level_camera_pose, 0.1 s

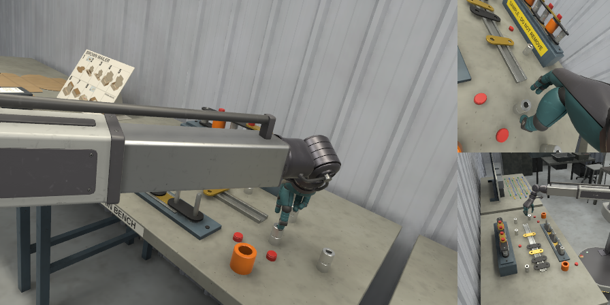R 212 385 675, 0 100 0, 15 0 99, 59, tips 15 10 122, 24 85 123, 6 85 123, -8 32 78, -18 33 70. Base. Camera 1311, 7 35 94, 98 -21 0
R553596419500600500515500599059t500500500i500500500m500500500r500500500l500500500 B500500500

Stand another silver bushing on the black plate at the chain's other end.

R553598419500600500515500599059t500501500i500498500m500498500
